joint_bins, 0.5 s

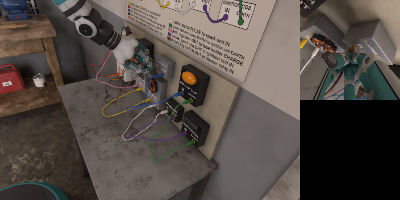R joints 19 30 114 33 -17 57, 679 -260 234, 66 -40 -64, -44 -89 11, 4, tips 0 -9 148, 8 -2 148, 2 8 150, -8 10 147, -11 -5 146. Torso joints 750. Base. Camera 216 -711 553, 59 55 -59, 71 -70 5

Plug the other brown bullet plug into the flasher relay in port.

131 131 134 87 114 167 30 128 116 131 142 123 132 138 142 131 122 137 132 117 125 132 128 128 128 128
